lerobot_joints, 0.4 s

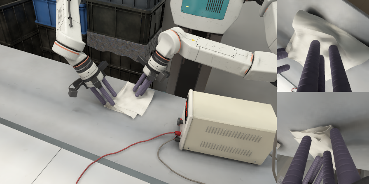R joints 77 57 87 90 -41 -81 -150, 587 -221 30, -16 51 -84, 25 -81 -54, 41. L joints 61 20 95 111 -106 -87 157, 488 -145 23, 25 -37 -90, -61 66 -44, 20. Torso joints 684. Camera 1152 67 569, -75 -24 -62, -36 93 8
{"right_j1.pos": 76.9, "right_j2.pos": 56.6, "right_j3.pos": 86.7, "right_j4.pos": 90.3, "right_j5.pos": -41.2, "right_j6.pos": -81.3, "right_j7.pos": -149.5, "right_grip.pos": 35, "left_j1.pos": 61.5, "left_j2.pos": 19.5, "left_j3.pos": 95.3, "left_j4.pos": 110.9, "left_j5.pos": -106.1, "left_j6.pos": -86.9, "left_j7.pos": 157.3, "left_grip.pos": 18, "t1.pos": 683.9}

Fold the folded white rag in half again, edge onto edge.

{"right_j1.pos": 79.4, "right_j2.pos": 55.9, "right_j3.pos": 86.2, "right_j4.pos": 90.4, "right_j5.pos": -41.1, "right_j6.pos": -84.1, "right_j7.pos": -148.6, "right_grip.pos": 29, "left_j1.pos": 61.3, "left_j2.pos": 19.5, "left_j3.pos": 95.3, "left_j4.pos": 110.8, "left_j5.pos": -106.2, "left_j6.pos": -86.7, "left_j7.pos": 157.1, "left_grip.pos": 18, "t1.pos": 684.0}
